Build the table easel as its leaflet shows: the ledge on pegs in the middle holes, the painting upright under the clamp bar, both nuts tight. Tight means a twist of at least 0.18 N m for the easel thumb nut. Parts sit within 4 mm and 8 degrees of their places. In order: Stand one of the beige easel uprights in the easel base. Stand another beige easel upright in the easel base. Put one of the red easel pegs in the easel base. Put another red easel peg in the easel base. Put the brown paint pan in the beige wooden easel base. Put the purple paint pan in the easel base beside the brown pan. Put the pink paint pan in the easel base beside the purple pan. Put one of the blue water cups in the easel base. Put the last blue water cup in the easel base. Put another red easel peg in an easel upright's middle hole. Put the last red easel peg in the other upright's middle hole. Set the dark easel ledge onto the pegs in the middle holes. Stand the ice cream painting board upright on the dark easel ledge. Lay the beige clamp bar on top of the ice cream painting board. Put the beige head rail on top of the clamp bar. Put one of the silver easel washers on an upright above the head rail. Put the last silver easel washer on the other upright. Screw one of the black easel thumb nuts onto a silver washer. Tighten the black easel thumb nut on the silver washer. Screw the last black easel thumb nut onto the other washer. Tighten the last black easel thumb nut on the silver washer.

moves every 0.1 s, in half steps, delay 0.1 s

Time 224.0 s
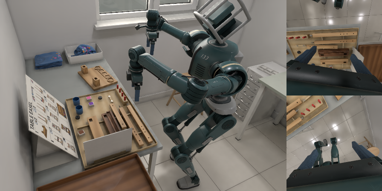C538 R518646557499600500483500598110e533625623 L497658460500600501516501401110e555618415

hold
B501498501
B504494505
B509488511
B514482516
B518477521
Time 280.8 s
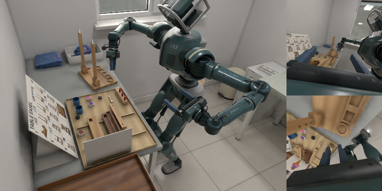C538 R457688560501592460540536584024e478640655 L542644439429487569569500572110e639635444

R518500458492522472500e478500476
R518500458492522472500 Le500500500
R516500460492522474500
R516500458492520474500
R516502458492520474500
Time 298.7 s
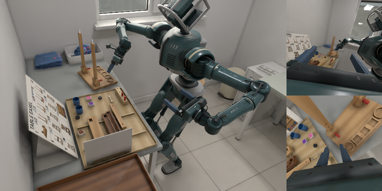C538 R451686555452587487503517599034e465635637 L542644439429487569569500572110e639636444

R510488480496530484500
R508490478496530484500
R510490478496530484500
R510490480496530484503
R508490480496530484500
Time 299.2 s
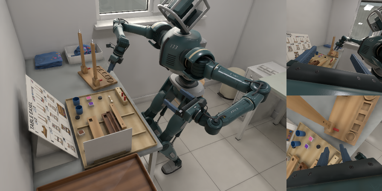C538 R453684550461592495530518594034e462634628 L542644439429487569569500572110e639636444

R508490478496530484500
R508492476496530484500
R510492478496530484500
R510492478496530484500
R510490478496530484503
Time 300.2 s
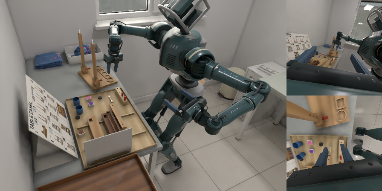C538 R458678539490599503579507560040e458634613 L542644439429487569569500572110e639636444

R506492482496522488500e498496486
R504494486498516492504 Le500500502
R502496490498512494500e500494494
R502498494
R500494498498502500497
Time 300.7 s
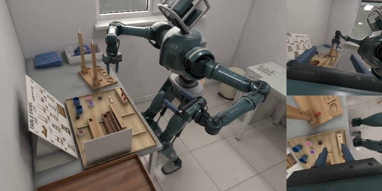C538 R459677534500600501590499544044e458633609 L542644439429487569569500572110e639636444

R500500500500500500500
hold
hold
hold
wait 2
B501502500
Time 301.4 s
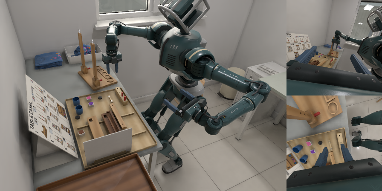C538 R459677534500600501590499544041e458633609 L542644439429487569569500572110e639636444

B503507501
B506514501
B509521502
B512527502
B514531503
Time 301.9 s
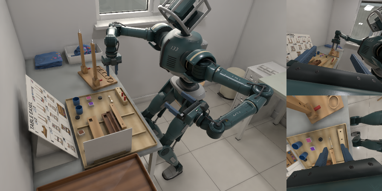C538 R459677527500600501590499544041e458633603 L543644432428487569569500572110e640636439

B515534503
B516535503
B515533502
B514530502
B512526502
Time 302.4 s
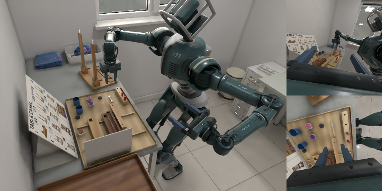C538 R460677505500600501589499545041e458633579 L544644410428487568568500573110e642636417

B509521502
B506514502
B503506501
hold
B500500500
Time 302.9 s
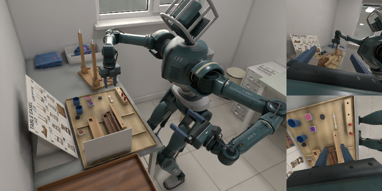C538 R460677497500600501589499546041e457633572 L545644403427487567568500573110e642636411

B500502500
B501504500
B502504500
B502505500
B502505501
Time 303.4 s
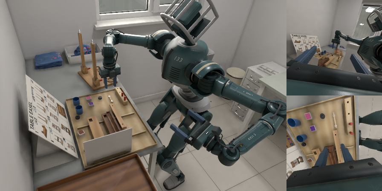C538 R460677496500600501589499546041e458633571 L545644402427487567568500573110e642636409

B503506501
B504507501
B504508500
B503508500
B503508501
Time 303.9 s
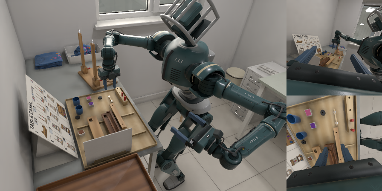C538 R461677492500600501589499546041e458633567 L545644398427487567568500573110e643636406

B504509501
B504510501
B504510501
B505510501
B505510501
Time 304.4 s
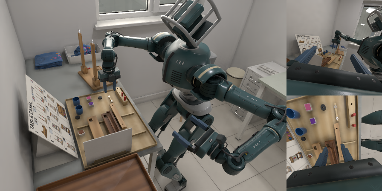C538 R461677485500600501589499546041e458633560 L547644392427487567568500574110e644636400

B505510500
B504510501
B504510501
B504510501
B505510500
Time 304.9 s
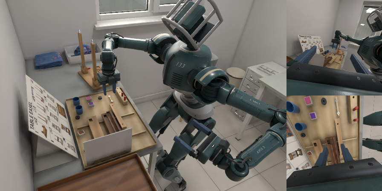C538 R461677479500600501589499546041e458633554 L547644386427487567567500574110e644636394

B505509501
B504509501
B503508501
B503508500
B504508501
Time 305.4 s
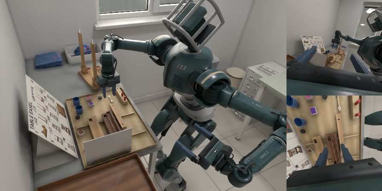C538 R462677474500600501588499547041e458633549 L548644381427487567567500574110e645636390

B504507501
B503506501
B502505500
B502505500
B502504500
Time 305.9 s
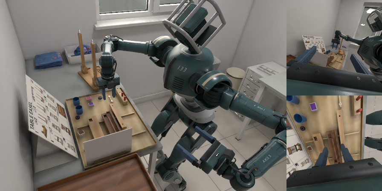C538 R462677470500600501588499547041e458633545 L548644378427487566567500574110e645636387

B501503500
B501502500
hold
hold
hold
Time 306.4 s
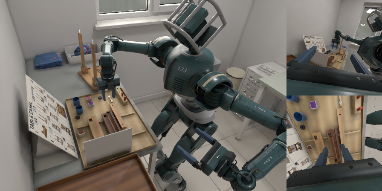C538 R462677469500600501588499547041e458633544 L548644376426487566567500574110e645636385

hold
hold
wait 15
R484508488
R468518472
R450528458500502500500
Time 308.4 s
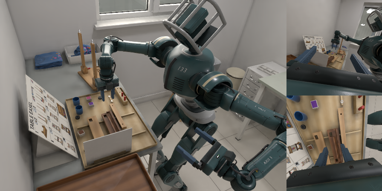C538 R460678467500600501588499547041e458633543 L548644377426487566567500574110e645636385

R438534448
R432536444500502500500
R432534442
R432534444500502502500
R432536444498502502503
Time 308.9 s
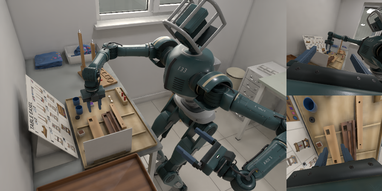C538 R444686453501600502589498545041e458636529 L548644376426487566567500574110e645636385

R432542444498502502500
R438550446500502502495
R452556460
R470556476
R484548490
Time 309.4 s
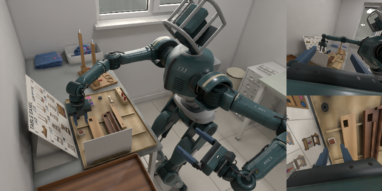C538 R428700441501600502590499544039e465642507 L548644376426487566567500574110e645636385

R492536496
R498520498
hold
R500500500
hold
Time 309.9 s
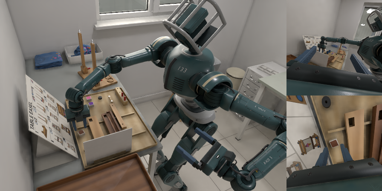C538 R427705440500600501590499544039e466645505 L548644376426487566567500574110e645636385

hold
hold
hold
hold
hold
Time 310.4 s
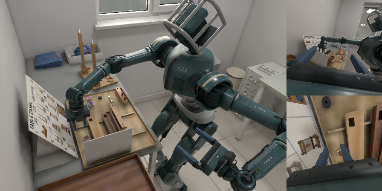C538 R427705440500600501590499544039e466645505 L548644376426487566567500574110e645636385

R504502498500498500500
R508502494500494500503
R510504490500490500500
R512506486500488500496
R514508486500488500500
R516508486500486500500
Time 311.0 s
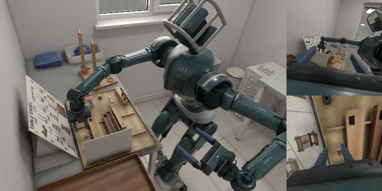C538 R430706438500600501586499550037e467645504 L548644376427487566567500574110e645636385

R516508486498486500500
R516508488498486500500
R512506490500488500500
R510506490500490500500
R508504492500492500503
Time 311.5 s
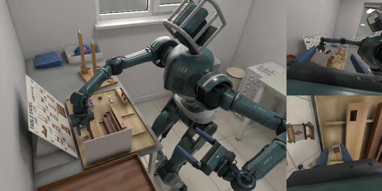C538 R434708435500600501580500560037e468646502 L548644376426487566567500574110e645636385

R506502494
R504500496500498500496
hold
R500500500
R500500500500500500505
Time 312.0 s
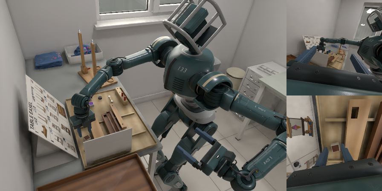C538 R435708433500600501578500563040e468646502 L548644376426487566567500574110e645636385

hold
hold
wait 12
R500500500500508500500
R500500500500516500500
R502502500500524500500
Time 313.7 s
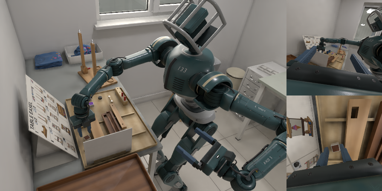C538 R435708433500600501580500560035e468646502 L548644376426487566567500574110e645636385

R502502498500530500500
R502500498500532500500
R502500498500534500500
R502500498500534500500
R502500498500534500504
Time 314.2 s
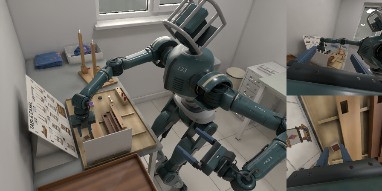C538 R435709433500600501594500535035e468647501 L548644376426487566567500574110e645636385

R502500498500532500500
R502502500500532500500
R502502500500534500497
R502500500500534500500
R502500498500534500500
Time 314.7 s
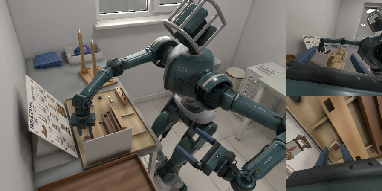C538 R436709434500600501600500505036e468647501 L548644376426487566567500574110e645636385

R502500498500532500500
R502500498500532500500
R502500500500534500500
R502500500500534500500
R502500498500532500500
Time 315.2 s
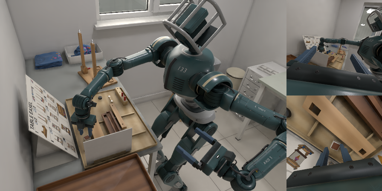C538 R436709434501600501597500475036e468647501 L548644376426487566567500574110e645636385

R502500498500532500500
R502502498500534500504
R502502498500534500500
R502500498500532500500
R502500498500532500500
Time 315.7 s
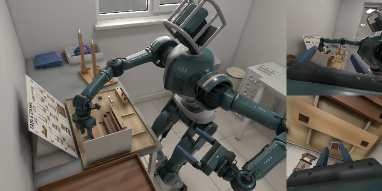C538 R437709433501600501585500447036e469647501 L548644376426487566567500574110e645636385

R502500498500532500504
R502500498500530500497
R502500500500526500500
R502500500500518500500
R500500500500512500500
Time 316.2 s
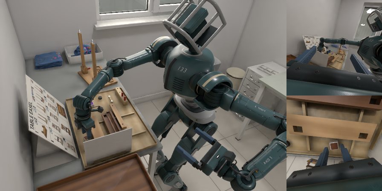C538 R438709433501600500569500428037e469647501 L548644376426487566567500574110e645636385

R500500500500506500500
hold
hold
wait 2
R498506500500502500500
R498512500
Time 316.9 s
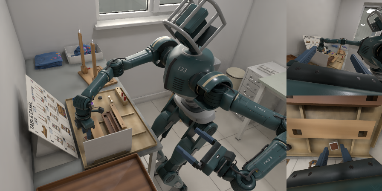C538 R438709433501600500565500424037e469647501 L548644376426487566567500574110e645636385

R498518500
R498520500
R498518500
R500514500
R500512500
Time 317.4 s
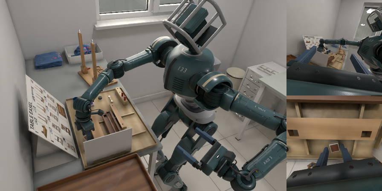C538 R437713433501600500564500424037e470650500 L548644376426487566567500574110e645636385

R500510500
hold
hold
hold
R502500500500500500496
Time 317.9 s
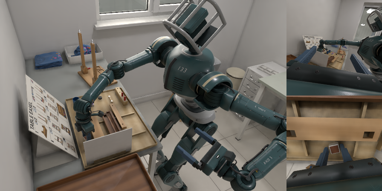C538 R437715433501600500565500424037e470650500 L548644376426487566567500574110e645636385

hold
R500500500500500500496
hold
R500500500500500500496
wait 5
R500478500
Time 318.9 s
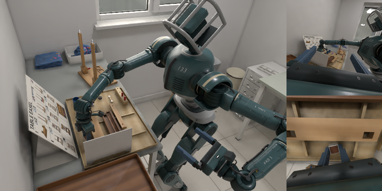C538 R437715433501600500565500424029e470650500 L548644376426487566567500574110e645636385

R502456502
R508438518
R518434540500502500500
R526444562
R532462578500502498500
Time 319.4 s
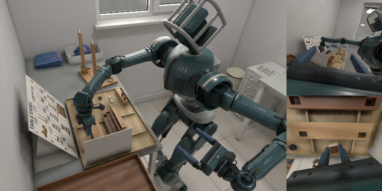C538 R440702439500600500564500423029e463644512 L548644376427487566567500574110e645636385

R534476586
R536482588
R538484588502502498500
R540486588
R540488586
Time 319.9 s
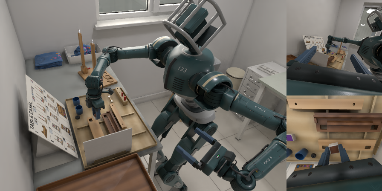C538 R449696461500600500563500422029e458642537 L548644376427487566567500574110e645636385

R540490586500502498500
R538488586
R536486588
R536486590502502500500
R536490590
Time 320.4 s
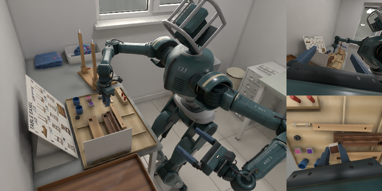C538 R458693484501600500562499422029e461641561 L548644376427487566567500574110e645636385

R532490590
R525492592
R521496592
R518502590
R514502590
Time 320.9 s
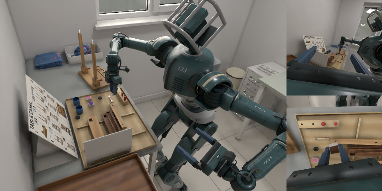C538 R465691508500600500562500421029e472640584 L548644376427487566567500574110e645636385

R514502590
R513500592
R515500594
R517498596
R519498594
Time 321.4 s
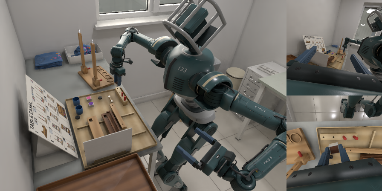C538 R469691529500600500562500421029e489638601 L548644376427487566567500574110e645636385

R513498594
R503500592e600490541
R485502592
R470504590
R458506586
